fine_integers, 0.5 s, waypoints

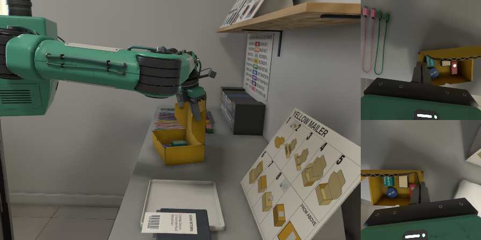R 641 -106 181, 27 5 -96, 21 -98 0, 2. L 642 120 184, 26 -6 -96, -25 -97 0, 2. Base. Camera 278 -1143 457, 27 93 -25, 96 -27 3
64063,-10551,18134,-30706,-3223,-4252,189,64152,11979,18390,30592,-3909,4129,189,0,0,0

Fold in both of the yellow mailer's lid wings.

61144,-9293,16876,-30359,1612,-8096,0,61223,10492,16971,30262,1095,8147,44,-8,-3,-2
